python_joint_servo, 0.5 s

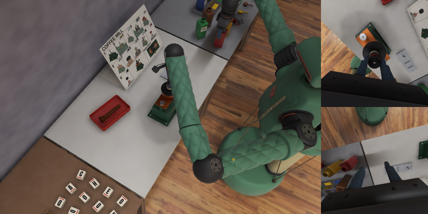R joints 118 67 -82 132 -58 107 -87, 480 -294 262, 0 0 -100, 38 93 0, 56. L joints 110 35 -86 103 109 -101 -94, 715 69 242, 0 0 -100, 28 -96 0, 33. Torso joints 480. Camera 691 897 1384, 4 -51 -86, -99 -15 4
right.servo_j([2.067, 1.172, -1.429, 2.304, -1.016, 1.862, -1.527])
right.gripper.move(0.056)
left.servo_j([1.911, 0.608, -1.497, 1.794, 1.900, -1.756, -1.632])
left.gripper.move(0.033)
torso.move(0.480)

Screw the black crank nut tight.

right.servo_j([2.067, 1.173, -1.429, 2.304, -1.017, 1.862, -1.528])
left.servo_j([1.911, 0.607, -1.495, 1.795, 1.902, -1.759, -1.648])
left.gripper.move(0.074)
